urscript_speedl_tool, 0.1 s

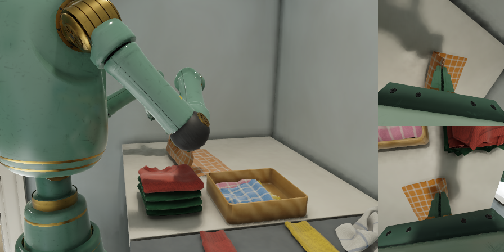R 5 325 1047, 1 100 6, -94 3 -35, 3. L -74 326 1262, 28 94 19, 88 -33 33, 3. Base. Camera 1222, 0 24 97, 100 -1 0

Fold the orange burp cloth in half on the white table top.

speedl(in_tool([0.004, -0.081, 0.021, 0.33, -0.06, -0.03]), a=5) # right
rq_move(244) # right
speedl(in_tool([-0.006, 0.079, 0.053, -0.16, 0.03, 0.00]), a=5) # left
rq_move(245) # left
set_base([0.000, 0.000, 0.00])
